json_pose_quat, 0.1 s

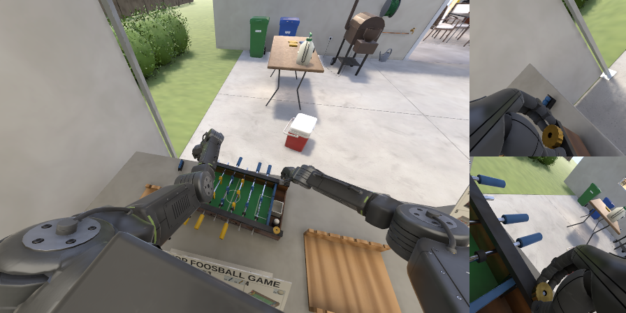R 604 -45 100, 0 0 -100, 93 38 0, 18, tips 13 23 104, 21 52 106, 5 54 105, -8 36 47, -18 35 43. L 590 404 102, -1 0 -100, 5 -100 0, 29, tips 13 -18 104, 20 -60 105, 5 -60 105, -8 -34 55, -18 -33 50. Base. Camera 129 30 748, 62 24 -75, 36 -93 0
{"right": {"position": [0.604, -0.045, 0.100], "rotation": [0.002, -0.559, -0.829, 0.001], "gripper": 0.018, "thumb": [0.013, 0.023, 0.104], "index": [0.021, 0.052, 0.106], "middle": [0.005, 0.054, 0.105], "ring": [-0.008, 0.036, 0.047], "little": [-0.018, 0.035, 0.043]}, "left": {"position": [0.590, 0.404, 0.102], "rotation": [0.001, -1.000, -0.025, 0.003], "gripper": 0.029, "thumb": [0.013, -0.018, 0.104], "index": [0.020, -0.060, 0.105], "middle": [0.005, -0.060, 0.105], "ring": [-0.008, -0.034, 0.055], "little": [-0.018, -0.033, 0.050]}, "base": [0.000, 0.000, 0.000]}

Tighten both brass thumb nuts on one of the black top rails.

{"right": {"position": [0.604, -0.045, 0.099], "gripper": 0.003, "thumb": [0.013, 0.036, 0.101], "index": [0.019, 0.044, 0.104], "middle": [0.005, 0.046, 0.102], "ring": [-0.009, 0.036, 0.047], "little": [-0.017, 0.034, 0.043]}, "left": {"position": [0.589, 0.404, 0.102], "rotation": [0.002, -1.000, -0.008, -0.001], "gripper": 0.021, "thumb": [0.013, -0.021, 0.104], "index": [0.020, -0.055, 0.105], "middle": [0.005, -0.056, 0.105], "ring": [-0.008, -0.033, 0.055]}}
